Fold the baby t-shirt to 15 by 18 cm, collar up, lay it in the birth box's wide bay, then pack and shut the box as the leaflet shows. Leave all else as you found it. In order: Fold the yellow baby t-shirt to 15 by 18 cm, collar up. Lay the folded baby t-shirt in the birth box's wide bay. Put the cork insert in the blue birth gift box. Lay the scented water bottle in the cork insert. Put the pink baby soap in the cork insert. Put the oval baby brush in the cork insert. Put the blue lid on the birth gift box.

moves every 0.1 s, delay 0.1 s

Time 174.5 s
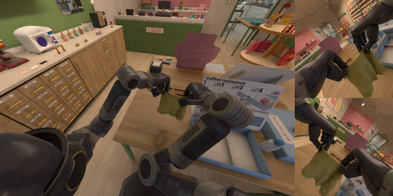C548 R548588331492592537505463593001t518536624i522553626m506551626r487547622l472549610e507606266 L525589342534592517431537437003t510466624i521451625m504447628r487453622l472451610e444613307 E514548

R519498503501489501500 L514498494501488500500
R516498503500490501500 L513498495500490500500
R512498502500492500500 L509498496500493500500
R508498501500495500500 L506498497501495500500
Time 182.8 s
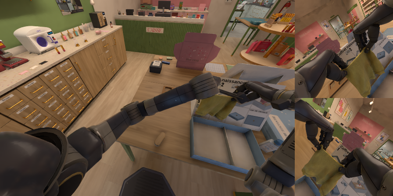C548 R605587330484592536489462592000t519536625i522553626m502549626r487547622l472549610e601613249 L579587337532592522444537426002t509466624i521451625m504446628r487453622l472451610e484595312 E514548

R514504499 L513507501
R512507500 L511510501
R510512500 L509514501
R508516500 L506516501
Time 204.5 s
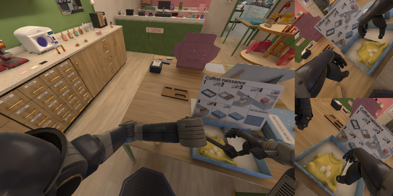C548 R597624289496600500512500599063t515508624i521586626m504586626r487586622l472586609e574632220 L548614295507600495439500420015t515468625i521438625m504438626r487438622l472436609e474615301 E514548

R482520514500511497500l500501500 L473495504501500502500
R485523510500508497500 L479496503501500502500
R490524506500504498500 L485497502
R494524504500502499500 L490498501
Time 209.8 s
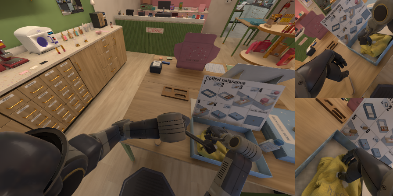C548 R591649305501600499526501597038t513518625i521572626m504571625r487567622l472569609e549635225 L537612298504600496439500420015t515468625i521438625m504438626r487438622l472436609e469616302 E514548

R499500507
R499501505
R499501503l501499500
R499500502
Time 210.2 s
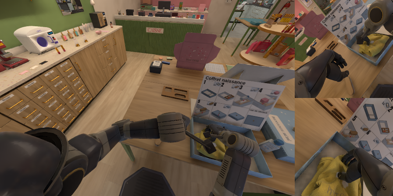C548 R591649308501600499526501597037t514519625i521571626m504570625r487566622l472568609e553635224 L537612298504600496439500420015t515468625i521438625m504438626r487438622l472436609e468616302 E514548

hold
R500500500
hold
hold
hold
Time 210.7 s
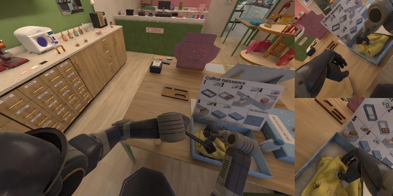C548 R591649308501600499526501597037t514519625i521571626m504570625r487566622l473567609e554635224 L537612298504600496439500420015t515468625i521438625m504438626r487438622l472436609e469616302 E514548

Rt501502500i500502500m500502500r500503500l499503501
Rt501494500i500509500m500510500r500512501l499512502
Rt501488500i500515500m500516500r500519500l499520500
Rt501487500i500514500m500515500r500515500l500519498
Rt501487500r500512499l501511498
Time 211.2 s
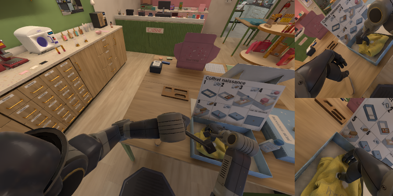C548 R591649308501600499526500597054t514514625i521583626m504582625r487580622l471583611e554635224 L537612298504600496439500420015t515468625i521438625m504438626r487438622l472436609e469616302 E514548

Rt501489499m500504500
Rt501491499
hold
hold
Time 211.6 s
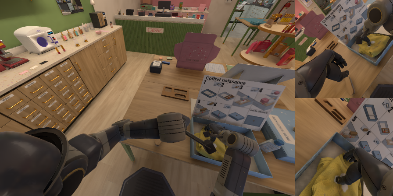C548 R591649308501600499526500597070t515503624i521588626m504588625r487588622l472590609e553635224 L536612298504600496439500420015t515468625i521438625m504438626r487438622l472436609e469616302 E514548

hold
Rt500502500m500499500r500496500l500496500
Rt500509501i500498500m500498500r500495500l500495500
Rt500514501i500495500m500497500
Rm500497500r500497500l500499500
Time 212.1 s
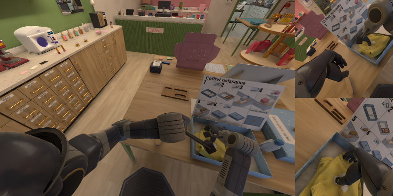C548 R591649308501600499526500597067t515505624i521587626m504587625r487585622l473586609e553635224 L537612298504600496439500420015t515468625i521438625m504438626r487438622l472436609e469616302 E514548

Rt501507500r500498500l500498500
Rt500496500i500502500m500501500r500501500
Rt500492499i500505500m500504500r500506500l500506500
Rt500492499
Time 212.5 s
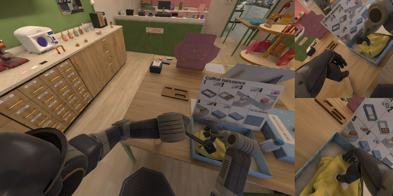C548 R591649308501600499526500597060t515510625i521585626m504586625r487583622l472584609e553635224 L537612298504600496439500420015t515468625i521438625m504438626r487438622l472436609e469616302 E514548

Rt501493499m500502500
hold
Rt501496500
hold
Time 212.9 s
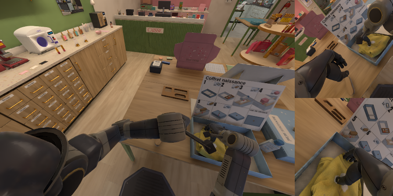C548 R591649308501600499526500597071t515503624i521588626m504588625r487589622l473589609e553635224 L536612298504600496439500420015t515468625i521438625m504438626r487438622l472436609e469616302 E514548

hold
Rt500499500
hold
R499496499t501500500
R499491498t501500500
R500484499501500501500t500501500
R501477499
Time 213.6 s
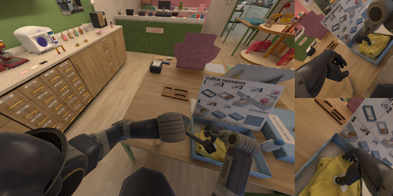C548 R591647308501600500526500597070t516503624i521588626m504588625r487589622l473589609e558635223 L536612298504600496439500420015t515468625i521438625m504438626r487438622l472436609e469616302 E514548

R503474497t499502500
R504475492500498500500
R508476488500496500500
R511477485500495500500
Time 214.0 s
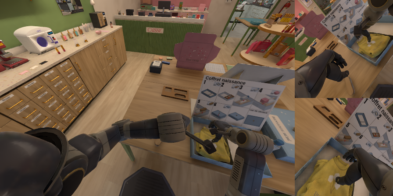C548 R592636306500600500524500597069t515505624i521588626m504588625r487589622l473589609e571633223 L536612298504600496439500420015t515468625i521438625m504438626r487438622l472436609e468616302 E514548

R513478484500495500500
R512478484500494500500e526490495
R512478484500494500500e527489494
R512478485500494500500
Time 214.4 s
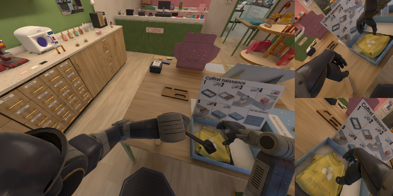C548 R598626299500600500516500599069t515505624i521588626m504588625r487589622l473589609e582629221 L536612298504600496439500420015t515468625i521438625m504438626r487438622l472436609e468616302 E514548

R510480486500495500500
R509483488500495500500
R506486490500496500500
R503490493500497500500
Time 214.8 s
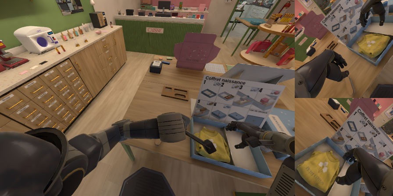C548 R603618294500600501508499600069t515505624i521588626m504588625r487589622l473589609e590625220 L536612298504600496439500420015t515468625i521438625m504438626r487438622l472436609e468616302 E514548

R501494496
hold
R499499499
hold
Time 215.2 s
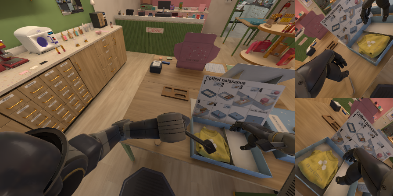C548 R604616292500600501506499600069t515505624i521588626m504588625r487589622l473589609e591624220 L536612298504600496439500420015t515468625i521438625m504438626r487438622l472436609e468616302 E514548

hold
Rt501501500i500501500
Rt520511501i501509498m500505501r500501500
Rt546535493i502526493m500520500r499513499l498505498
Rt554559476i505544480m500540495r498533493l495514494
Rt533574458i505542476m500555478r496541487l490525485
Rt496569455i503523484m500543477r497535483l489530478
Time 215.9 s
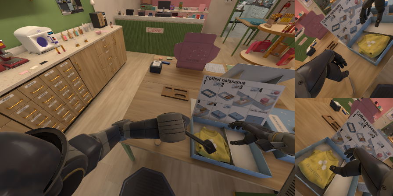C548 R604616292500600501506499600059t569548611i524624614m504620624r486612619l470597606e591624220 L536612298504600496439500420015t515468625i521438625m504438626r487438622l472436609e468616302 E514548

Rt482543470i501509492r497524483l493519483
Rt485517490i501506494m500507493r498513488l497509491
Rt492504500r499507493l499503497
R499499499499499500500t496501500l499501499
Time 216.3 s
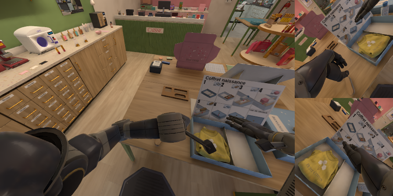C548 R604616292500600501506499600030t559603574i527642599m504653603r482643599l461619590e591624220 L536612298504600496439500420015t515468625i521438625m504438626r487438622l472436609e468616302 E514548

R498499500498497500500i500501499
R497499500498495500500i500501498l500501499
R496500500496491500500l500500499
R495500501495488500500e519486499
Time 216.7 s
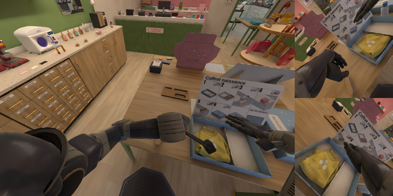C548 R603616292500600497500503600030t555604574i527644597m504653602r482645597l461621588e594622220 L536612298504600496439500420015t515468625i521438625m504438626r487438622l472436609e468616302 E514548

R494500501494488500500t500501500i500501498l499502498e523482495
R493500501494488500500i500501498l499503497e523481496
R493500501494488500500i500502497e522480497
R494500501494488499500i500502497e521479498
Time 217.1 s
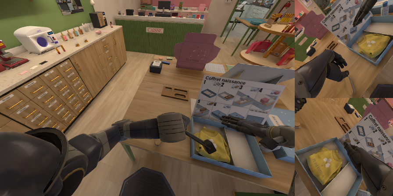C548 R601616293501599488481512597028t556604574i527641600m504653602r482645597l460623585e604614219 L536612298504600496439500420015t515468625i521438625m504438626r487438622l472436609e468616302 E514548

R495501501494488498500t501499500l500501499e520478499
R494501502494488498500e519478501
R494501502495488498500t500500501l500501499e518477502
R494502501495488498500e517477502
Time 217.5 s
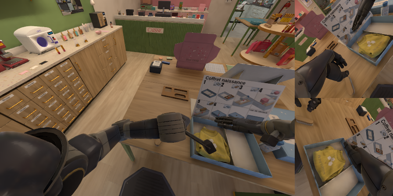C548 R599617293507598480464522591029t556604574i526641600m504653602r482645597l460624584e613604219 L536612298504600496439500420015t515468625i521438625m504438626r487438622l472436609e468616302 E514548

R494502500494488498500e515478505
R494502501494488498500e512481509
R493501501495488497500e512480510
R493501500495488496500e512479510
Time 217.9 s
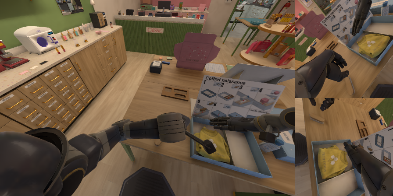C548 R597618294515595473449531580029t555604575i526641600m504653602r482645597l460624584e619595222 L536612298504600496439500420015t515468625i521438625m504438626r487438622l472436609e468616302 E514548

R494501500495488496500e509482513
R495501501495488496500e507486515
R495501502495487496500e507482515
R494501502495487496500e508478515
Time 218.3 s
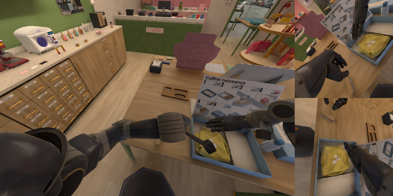C548 R596619294526591469437541566028t555604575i526641600m504653602r482645597l460624584e623586227 L536612298504600496439500420015t515468625i521438625m504438626r487438622l472436609e468615302 E514548

R494501502495488495500e506482516
R494501502495488495500
R494501502496488494500
R494501502496488494500e503483516
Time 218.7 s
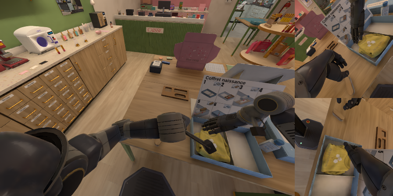C548 R594619295539586468429550550028t555604575i526641600m504653602r482645597l460624584e624581235 L536612298504600496439500420015t515468625i521438625m504438626r487438622l472436609e468616302 E514548

R493502502496488494500e504477516
R493502502497489494500e501483516
R492503502498489495500
R493505502498489494500
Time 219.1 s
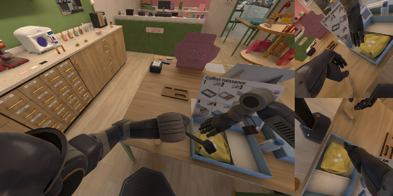C548 R592621297552581472427559534028t555604575i526641600m504653602r482645597l460624584e625574241 L536613298504600496439500420015t515468625i521438625m504438626r487438622l472436609e468616302 E514548

R493512504498489494500
R493518505498490494500
R494521504499493496500
R496520501
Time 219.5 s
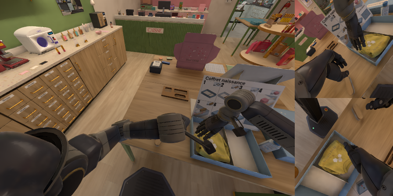C548 R590627299563575478428566520028t555604575i526641600m504653602r482645597l460624584e623575248 L536613298504600496439500420015t515468625i521438625m504438626r487438622l472436609e468616302 E514548

R497516500500499500500
R498510499
R498504499
hold
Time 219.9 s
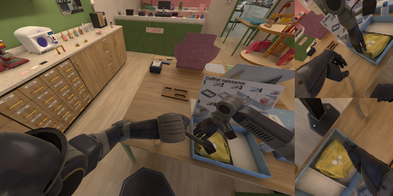C548 R590633299564574479428567519028t555604575i526641600m504653602r482645597l460624584e623578248 L536613298504600496439500420015t515468625i521438625m504438626r487438622l472436609e468616302 E514548

hold
hold
R499500499
R498502498
R498504498
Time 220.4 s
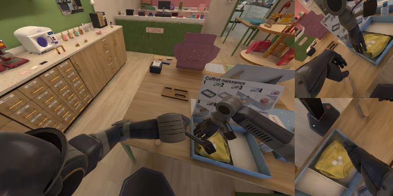C548 R589634299563574479428567519028t555604575i526641600m504653602r482645597l460624584e623578247 L536613298504600496439500420015t515468625i521438625m504438626r487438622l472436609e468616302 E514548

R498505498500501499500
R499505497e501499500
R499504497
R499504498501500500500
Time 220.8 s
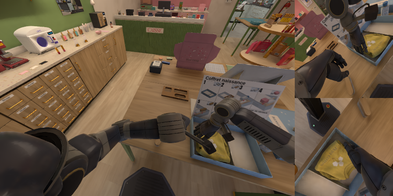C548 R589636298564574478429567519028t555604575i526641600m504653602r482645597l460624584e623578247 L536612298504600496439500420015t515468625i521438625m504438626r487438622l472436609e468616302 E514548

R501504499
R502503499
R503502498
R503500498
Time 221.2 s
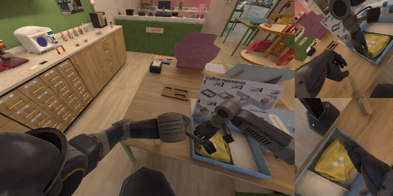C548 R590638298564574479429567520029t555604575i526641600m504653602r482645597l460624584e623579246 L536612298504600496439500420015t515468625i521438625m504438626r487438622l472436609e468616302 E514548

R504499498
R504498498
R505498497
R505499497
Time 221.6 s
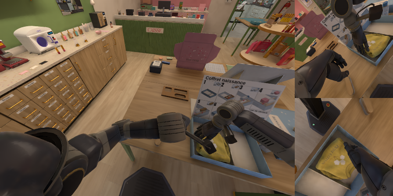C548 R593637297564574479429567520029t555604575i526641600m504653602r482645597l460624584e624579244 L536612298504600496439500420015t515468625i521438625m504438626r487438622l472436609e468616302 E514548

R504500497
R504500498
R504499498
R504499499
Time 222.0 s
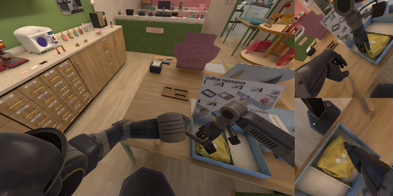C548 R595637296564574479428567520029t555604575i526641600m504653602r482645597l460624584e624579242 L536612298504600496439500420015t515468625i521438625m504438626r487438622l472436609e468616302 E514548

R502499499
hold
hold
R498496500
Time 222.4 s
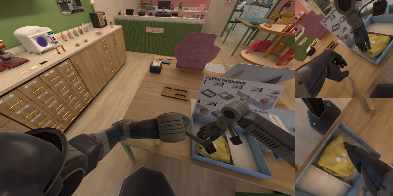C548 R596637296564574479428567520029t555604575i526641600m504653602r482645597l460624584e624578241 L536612298504600496439500420015t515468625i521438625m504438626r487438622l472436609e468616302 E514548

R498492501
R496488501
R494487500499500500500
R492488498
